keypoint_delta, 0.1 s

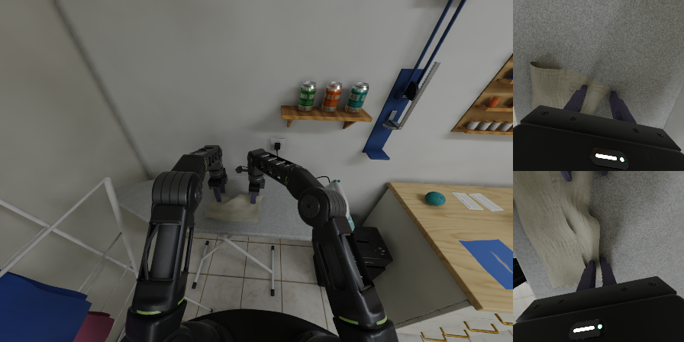R -16 666 563, -7 100 1, 8 0 100, 14. L -183 667 593, 0 100 0, 17 0 99, 51. Camera 1559, 0 65 76, 100 0 0

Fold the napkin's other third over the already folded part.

R501500500500500508499500494 L498496500499500496500500505
